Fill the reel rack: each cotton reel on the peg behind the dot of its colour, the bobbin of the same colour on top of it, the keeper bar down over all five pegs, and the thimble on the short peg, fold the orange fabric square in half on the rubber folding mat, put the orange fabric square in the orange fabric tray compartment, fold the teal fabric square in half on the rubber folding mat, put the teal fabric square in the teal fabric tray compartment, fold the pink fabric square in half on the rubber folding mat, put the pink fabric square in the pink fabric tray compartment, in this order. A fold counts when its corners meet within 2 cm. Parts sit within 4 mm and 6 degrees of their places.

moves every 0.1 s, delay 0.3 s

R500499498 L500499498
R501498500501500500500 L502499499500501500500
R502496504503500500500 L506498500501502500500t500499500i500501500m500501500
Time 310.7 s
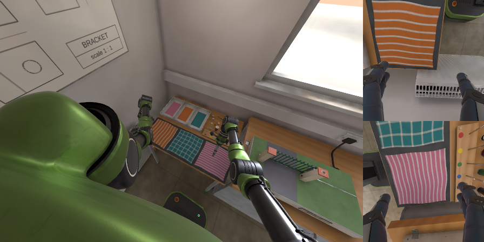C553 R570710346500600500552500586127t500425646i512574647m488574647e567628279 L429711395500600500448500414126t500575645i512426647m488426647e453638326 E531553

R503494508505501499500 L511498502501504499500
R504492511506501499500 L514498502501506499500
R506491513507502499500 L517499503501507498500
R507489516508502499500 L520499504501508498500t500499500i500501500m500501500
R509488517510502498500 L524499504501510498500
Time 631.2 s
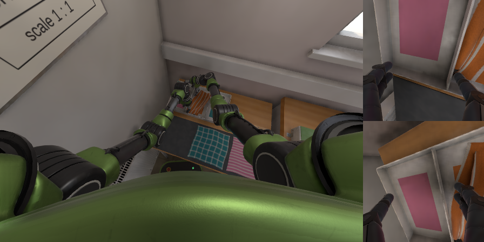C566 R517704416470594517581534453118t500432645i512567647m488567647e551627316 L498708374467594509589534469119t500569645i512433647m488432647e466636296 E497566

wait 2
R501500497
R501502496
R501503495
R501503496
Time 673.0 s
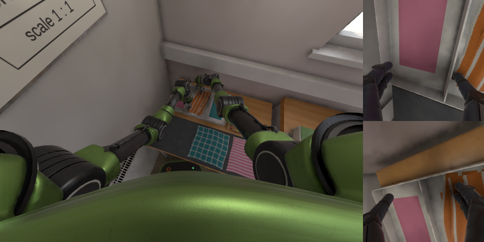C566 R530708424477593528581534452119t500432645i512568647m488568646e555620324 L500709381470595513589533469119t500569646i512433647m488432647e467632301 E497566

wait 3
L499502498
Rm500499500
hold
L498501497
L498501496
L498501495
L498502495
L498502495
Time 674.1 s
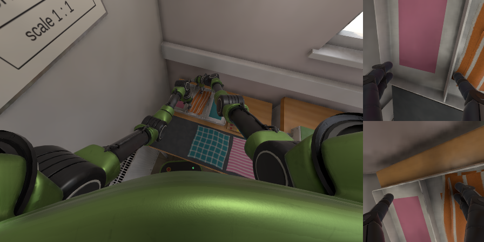C566 R530708424478593528581534452119t500432645i512568647m488567647e555620324 L500709381470595513589532469119t500569646i512433647m488432647e467632301 E497566

L498502495t500500499
hold
hold
hold
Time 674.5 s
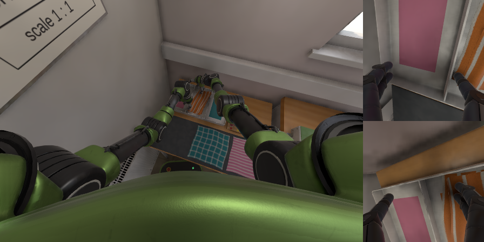C566 R530708424478593528581534452119t500432645i512568647m488567647e555620324 L500709380470595513589533469119t500569645i512433647m488432647e467633300 E497566

Lt500499501
hold
Rm500501500
hold
L499499498500500500500
L498499498500500501500t500499501
L498497497
Rm500501499 L499494497500501502500
L500491497
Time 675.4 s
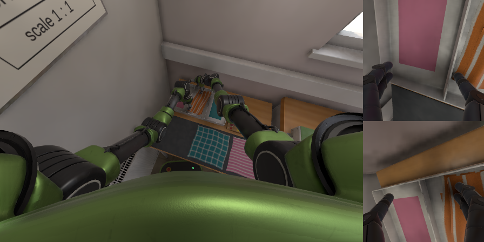C566 R530708424477593528581534452119t500432645i512568647m488567647e555620324 L500709380470595513590532469119t500569645i512433647m488432647e467633300 E497566

L500489497
L500491495
L500494492
R499498497 L501496490t500501499
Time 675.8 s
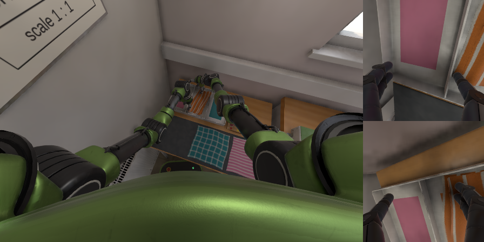C566 R530708424477593528581534452119t500432645i512568647m488567646e555620324 L500707379469594513589534469118t500568646i512433647m488432647e467634299 E497566

Rm500501500 L501498490
L501500490
L500503491
Rm500500501 L499505492
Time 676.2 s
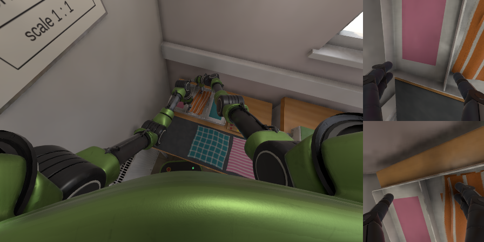C566 R530708424477593528581534453119t500432645i512568647m488567646e555620324 L500705376469594513589534469118t500568646i512433647m488432647e466636296 E497566

L499504495
L499502498
L499501499
hold
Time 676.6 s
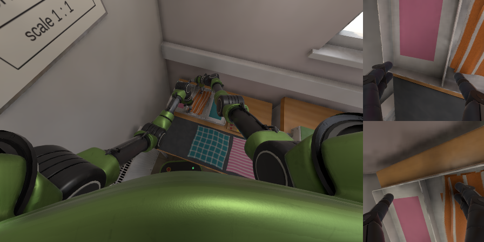C566 R530708424477593528581534453119t500432645i512568647m488568646e555620324 L500706374468594513589534469119t500569645i512433647m488432647e466637294 E497566

hold
L500499502
L500498504
Rm500500499 L500498506
L499499505
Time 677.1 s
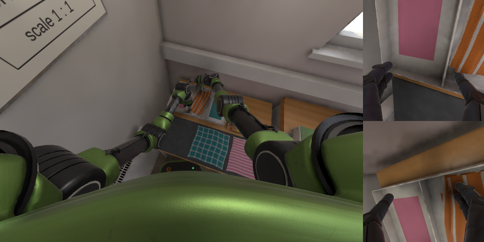C566 R530708424478593528581534452119t500432645i512568647m488567647e555620324 L500707374468594513589534469119t500569645i512433647m488432647e466637294 E497566

L499502503
L499503500
L499504499
L500504498
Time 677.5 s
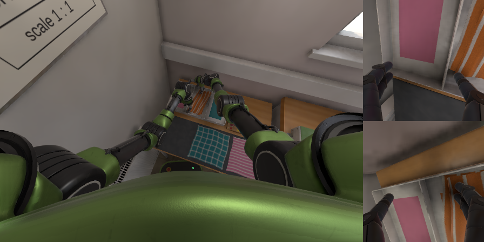C566 R530708424478593528581534452119t500432645i512568647m488567646e555620324 L500706376468594513589534469119t500569645i512433647m488432647e466636296 E497566

hold
Rm500501501
hold
L499499499
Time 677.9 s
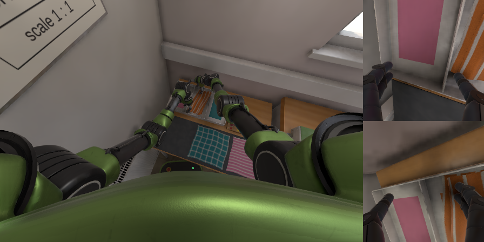C566 R530708424477593528581534453119t500432645i512568647m488567646e555620324 L500708376468594513589534469119t500569645i512433647m488432647e466636296 E497566

hold
hold
L499500499
hold
Rm500500499 L499501499
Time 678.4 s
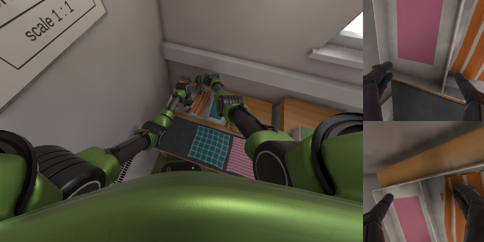C566 R530708424478593528581534452119t500432645i512568647m488567647e555620324 L500708376469594513589534469119t500569645i512433647m488432647e466636296 E497566

hold
hold
L499501499t500499501
hold
L499500499
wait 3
L497500500
L496500501
L495500501
Rm500501501 L495500501
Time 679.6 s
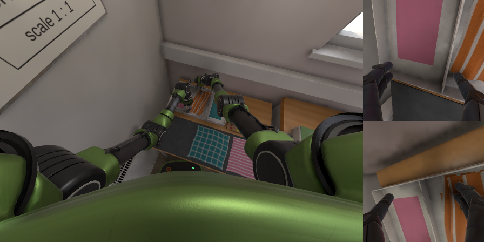C566 R530708424477593528581534453119t500432645i512568647m488567646e555620324 L500708376469594513589533468118t500568646i512433647m488432647e466636297 E497566

L494500501
L494500501
L495500501t500499499
L496501500
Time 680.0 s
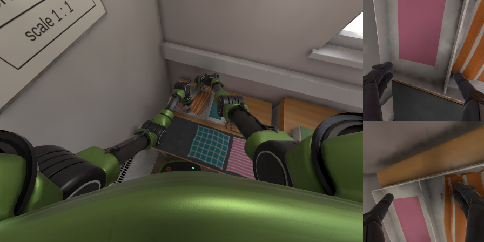C566 R530708424477593528581534453119t500432645i512568647m488568647e555620324 L499708377469594513589533469119t500569646i512433647m488432647e466635297 E497566

L498500500
Rm500500499
Lt500500501
hold
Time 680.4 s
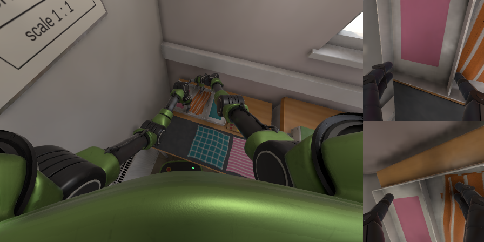C566 R530708424478593528581534452119t500432645i512568647m488568647e555620324 L498709377469594513589534469118t500568645i512433647m488432647e465635297 E497566

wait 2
L499496499
L499492498
L501485497
L503481496
L507481492500500499500
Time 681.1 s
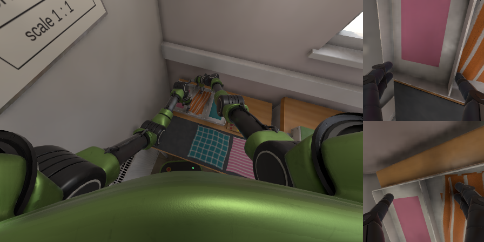C566 R530708424477593528581534453119t500432645i512568647m488567646e555620324 L497708377469594513589534468118t500568646i512433647m488432647e465635297 E497566

L511485488499500498500
L513489485498500496500
L514492485497500495500
L514494485497499494500
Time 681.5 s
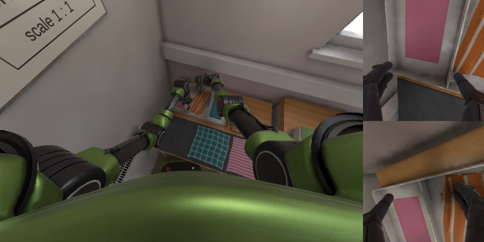C566 R530708424478593528581534452119t500432645i512568647m488567646e555620324 L499702376469594513589533469118t500568646i512433647m488432647e465637294 E497566

L514496484497499493500
Rm500500501 L514496483497499493500
L514495484497500494500
L512496487498500495500
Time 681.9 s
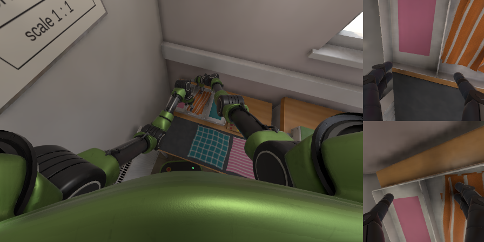C566 R530708424477593528581534453119t500432645i512568647m488567646e555620324 L504699371475596510591527468118t500568646i512433647m488432647e465639292 E497566

L509497490498500497500
L505498494
hold
hold
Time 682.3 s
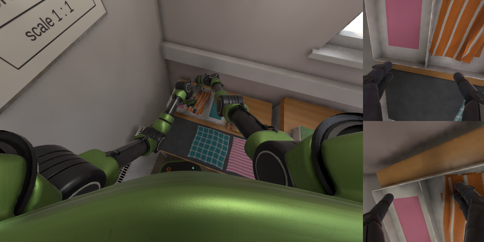C566 R530708424478593528581534452119t500432645i512568647m488567647e555620324 L509698366482598507593520468118t500568646i512433647m488432647e465640290 E497566

Rm500500499
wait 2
L498500502
L497501504501500499500
L496501509
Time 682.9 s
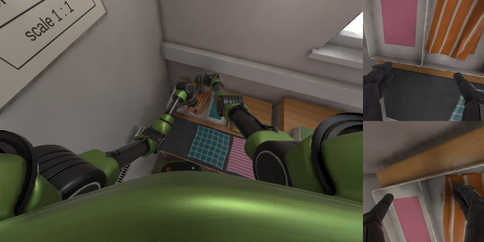C566 R530708424478593528581534452119t500432645i512568647m488567646e555620324 L511698365483598506593518467118t500568646i512433647m488432647e465640289 E497566

Rm500501500 L494502512501500499500
L493502517501500499500
L493503519502500499500
L493503520502500498500
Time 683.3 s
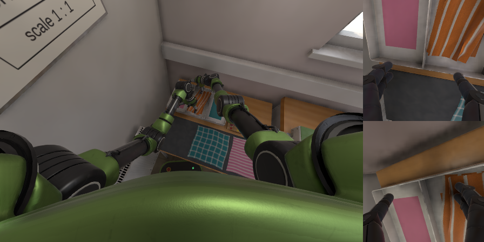C566 R530708424477593528581534453119t500432645i512568647m488567646e555620324 L509698368483598506593518468118t500568646i512433647m488432647e465639291 E497566

L492504520502500498500
Rm500500501 L491503520502500498500
L491504520503500498500
L491503520
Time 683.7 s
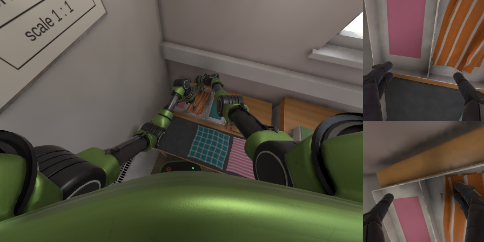C566 R530708424477593528581534453119t500432645i512568647m488568646e555620324 L507700375485599508593517468118t500568646i512433646m488432647e465636296 E497566

L492504520502500499500
L492503521502500499500
L492505520
L493507518
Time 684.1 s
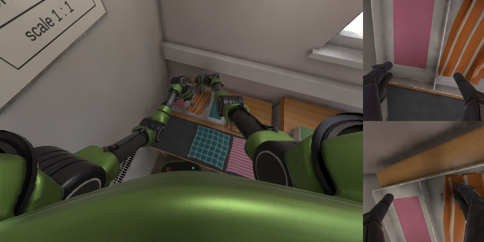C566 R530708424478593528581534452119t500432645i512568647m488568647e555620324 L505701381487599510594516468118t500568646i512433647m488432647e464634300 E497566

Rm500500499 L493510515
L495513510
L497515505
L498513501
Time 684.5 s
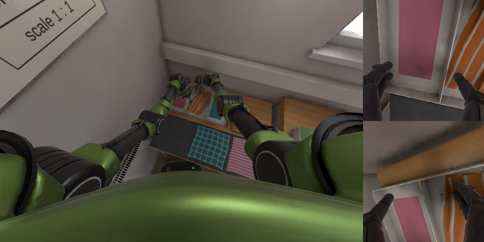C566 R530708424478593528581534452119t500432645i512568647m488568647e555620324 L502704389488599511594515469118t500568646i512433647m488432647e465628307 E497566

L499509499
hold
L499501499
hold
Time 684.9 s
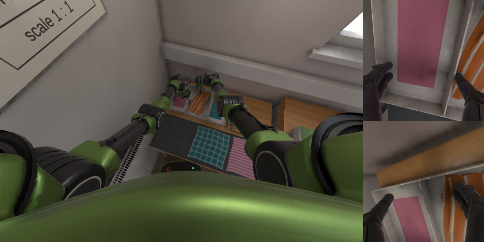C566 R530708424478593528581534452119t500432645i512568647m488567646e555620324 L501709391487599511594516469118t500568646i512433647m488432647e466622313 E497566

Rm500500501
hold
L500499498
L500500498
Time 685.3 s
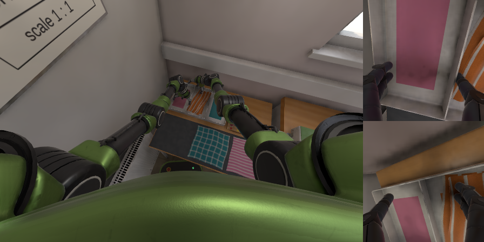C566 R530708424478593528581534452119t500432645i512568647m488567647e555620324 L501710391488599512594516469119t500569646i512433647m488432647e466622313 E497566

L500501498
L500502498
L500502498
hold
L499500498
hold
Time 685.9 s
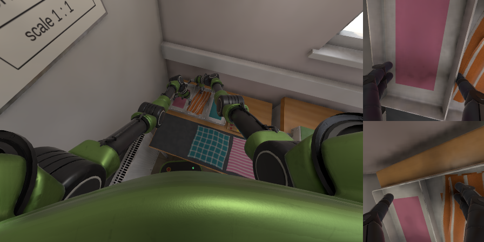C566 R530708424478593528581534452119t500432645i512568647m488567647e555620324 L501711391488599512594516469119t500569646i512433647m488432647e466621314 E497566

hold
Rm500500499
hold
hold
L499499497
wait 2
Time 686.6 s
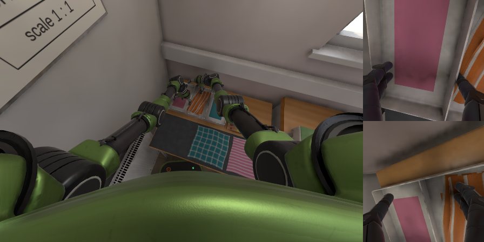C566 R530708424478593528581534452119t500432645i512568647m488567646e555620324 L502711391488599512594515469119t500569646i512433647m488432647e466620314 E497566

Rm500500501
hold
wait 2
L500500498
hold
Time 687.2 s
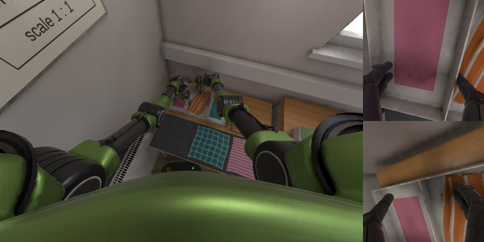C566 R530708424478593528581534452119t500432645i512568647m488567647e555620324 L501711391488599512594515469119t500569646i512433647m488432647e466621314 E497566

L499501498
hold
hold
hold
hold
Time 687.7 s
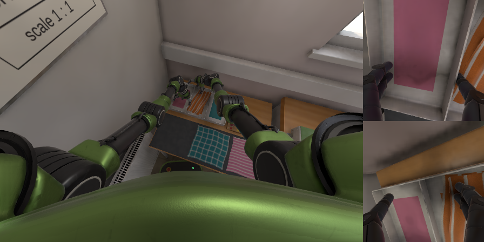C566 R530708424478593528581534452119t500432645i512568647m488567647e555620324 L502712391488599512594515469118t500568646i512433647m488432647e466620314 E497566

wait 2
L499501497
L499500495
L498500494t500500499
L498501493
Rm500500499 L498501494
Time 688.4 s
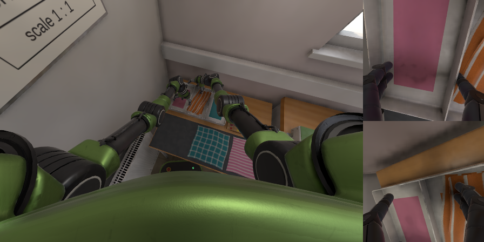C566 R530708424478593528581534453119t500432645i512568647m488567647e555620324 L502712391488599512594515469118t500568646i512433647m488432647e466621314 E497566

L498500494
L498500493t500500501
L498501493
L498501493t500499501
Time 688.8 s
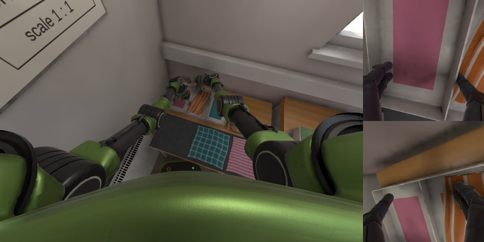C566 R530708424478593528581534452119t500432645i512568647m488567646e555620324 L501712390488599512594515469119t500569644i512433647m488432647e465624311 E497566

Rm500500501 L498501493
L498501494t500498501
hold
hold
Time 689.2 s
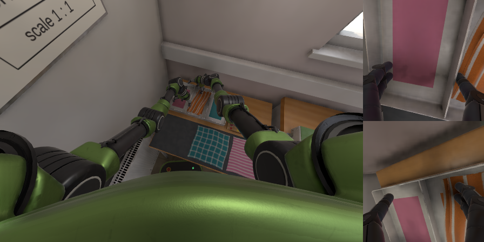C566 R530708424477593528581534452119t500432645i512568647m488567646e555620324 L501712388488599512594515469120t500570645i512433647m488432647e465626309 E497566

Rm500501500 Lt500498501
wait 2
R499496497 L498498497t500498501
R499493497 L498493497
R499489497 L499486497
R500486495 L501478498t500499500
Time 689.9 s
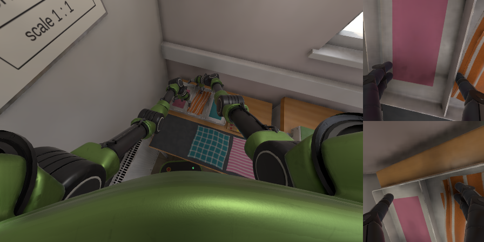C566 R530708424478593528581534452119t500432645i512568647m488568647e555620324 L501712388489599512594515469119t500569646i512433646m488432647e464627308 E497566

R501484493 L503474495t500501499
R503484490m500499500 L505474491500500500500
R505486488499499498500 L508479485
R506488486499497497500 L511485480499500499500
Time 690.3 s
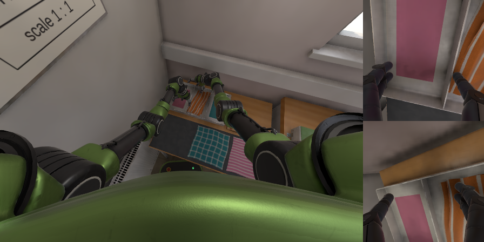C566 R530704423477593528581534453119t500432645i512568647m488568647e555624319 L501707387488599512594515469117t500567646i512433646m488432647e464629306 E497566

R507491485498495495500 L514490476497500499500
R507493484498494494500 L515492474497500498500
R508494484497493493500 L515492475497500498500
R508493485497492493500 L515492474496500498500
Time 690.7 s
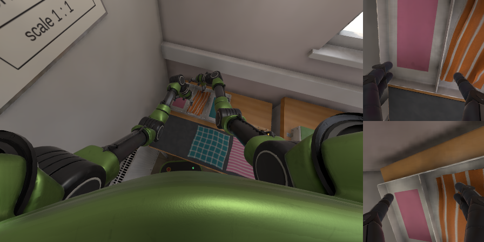C566 R532700419480594527584531455119t500432645i512568647m488567647e555632312 L505700381489599511594514468119t500568645i512433647m488432647e464634299 E497566

R508493485497492493500 L515492475496500498500
R507494485497492493500 L515493475496500498500
R507495485497493494500 L514493476
R506495487498495495500 L513494478497501499500
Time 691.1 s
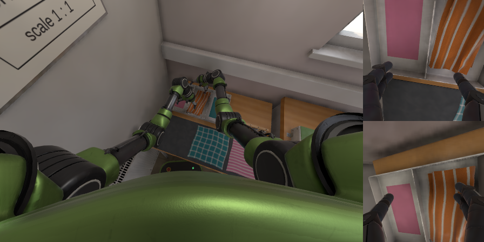C566 R535698414485596522590522462119t500432645i512568647m488567647e556634309 L511697372491599506594511468119t500569645i512433647m488432647e464637294 E497566

R505496489499496496500 L509495482
R503497491 L507496487
L503498492
R500498498
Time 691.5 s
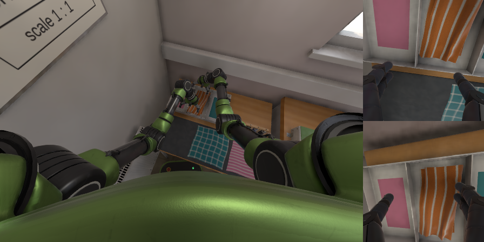C566 R537696410490598519593516467119t500432645i512568647m488567647e556635307 L515695365492600503594509467119t500569645i512433647m488432647e465639291 E497566

hold
hold
hold
hold
hold
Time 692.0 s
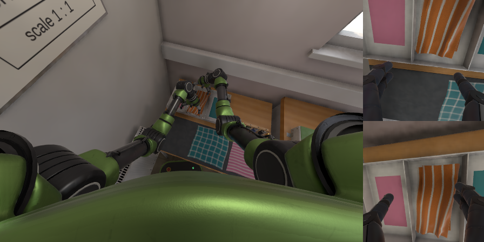C566 R538696408491598518594514469119t500432645i512568647m488567647e556636306 L516695362492600503594508467119t500569645i512433646m488432647e465640289 E497566

hold
L500500500
hold
hold
L499499499
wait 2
R501500499t500502500i500499500m500499500
R502501500499500500500t500507502i500496501m500496501
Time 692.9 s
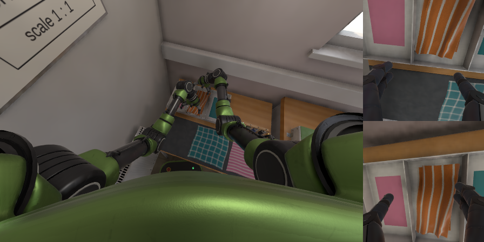C566 R538696408491598518594514469119t500432645i512568647m488567647e556636306 L517695363492600503594508467119t500569645i512433646m488432647e465640290 E497566

R505503501499500501500t500507500i500493500m500493500
R507505502t500511500i500489500m500489500
R509508503500499502500t500509499i500490499m500490499
R510508504500499503500t500510499i500489499m500490499
R510508504500499503500t500511500i500489500m500489500
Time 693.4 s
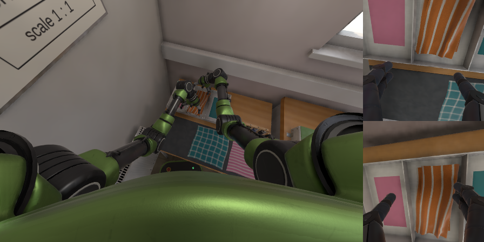C566 R539697409491598517594515469106t500439646i512562647m488561647e557635308 L517695363492600503594508467119t500569645i512433647m488432647e465640290 E497566

R510508505499499503500t500512500i500487500m500488500
R509509504499499503500t500512500i500487500m500488500
R509509504t500512500i500488500m500488500
R508511502500500502500t500512500i500488500m500488500
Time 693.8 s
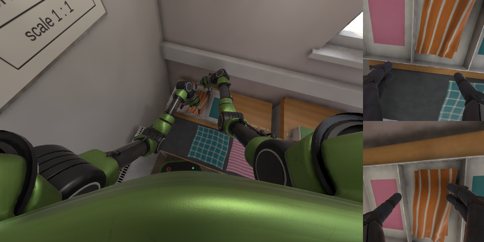C566 R542700410487598517594517470083t500450645i512550646m488550646e559633310 L517695363492600503594508467119t500569645i512433647m488432647e465640290 E497566

R506511502t500512500i500488500m500488500
R504513501t500512500i500488500m500488500
R502513500t500512500i500488500m500488500
R500513498t500512500i500488500m500488500
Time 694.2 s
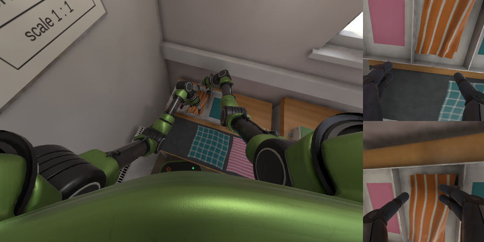C566 R546704412484597516593520470050t500467646i512534647m488534647e562628316 L517695363492600503594508467119t500569645i512433647m488432647e465640289 E497566

R499511498t500505500i500489500m500489500
R499508498t500505500i500495500m500495500
R499505498t500502500
Rt500505498i500498499m500497499
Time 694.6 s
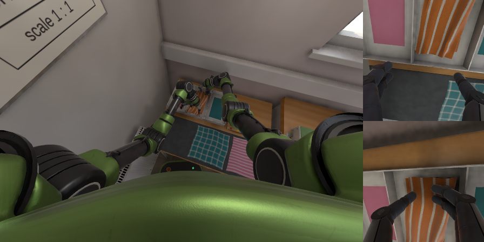C566 R547709413484597516593521470025t500480646i512521647m488521647e562625319 L516695363492600503594508467119t500569645i512433647m488432647e465640289 E497566

Rt500502500i500497500m500497500
Rt500504499i500496499m500496499
Rt500508497i500494498m500494498
Rt500500501i500500501m500500501
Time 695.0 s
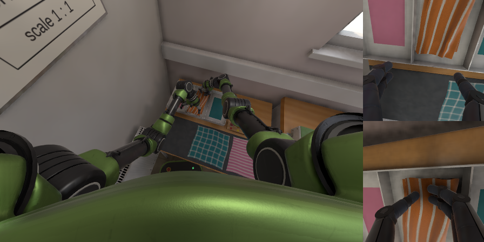C566 R547712413484597516593521470013t500485645i512515646m488515646e562622321 L517695363492600503594508467119t500569645i512433646m488432647e465640289 E497566

Ri500501501m500502501
Ri500502501
Rm500501500
Rt500499500
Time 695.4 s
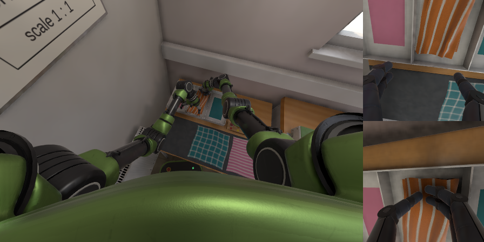C566 R547712413484597516593521470004t500490644i512511645m488511646e562622321 L516695363492600503594508467119t500569645i512433646m488432647e465640289 E497566

hold
hold
R499499497
R499501497
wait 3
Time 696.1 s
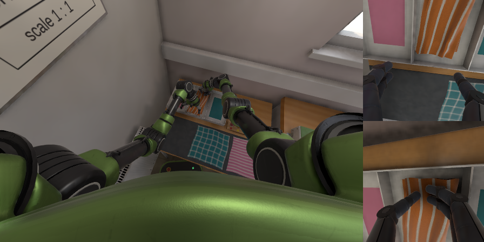C566 R547712413484597516593521470010t500486646i512513646m488513647e562622321 L516695363492600503594508467119t500569645i512433647m488432647e465640289 E497566

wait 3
R499499498
R499500498
hold
R499500497
